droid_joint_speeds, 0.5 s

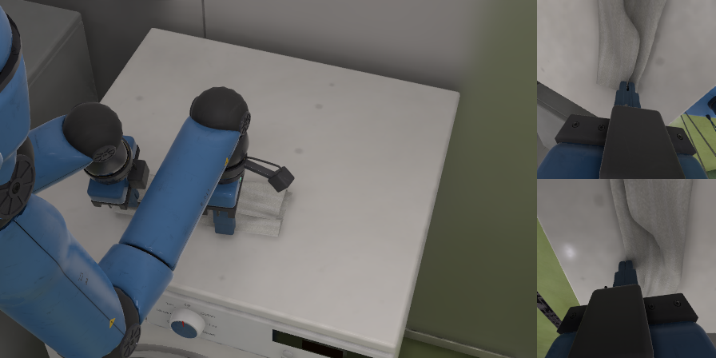R joints 6 9 98 0 -107 -106, 487 -261 864, 0 0 -100, 98 17 0, 0. L joints -46 18 86 -16 -92 -36, 479 -106 880, 34 6 -94, -93 -16 -34, 2. Torso joints 719. Camera -246 -562 1820, 65 21 -73, 31 -95 1

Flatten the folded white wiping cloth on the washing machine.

[0.00, 0.02, 0.08, 0.00, -0.10, 0.00, 0.95, 0.00, 0.00, 0.00, 0.00, 0.00, 0.00, 0.96, 0.000]
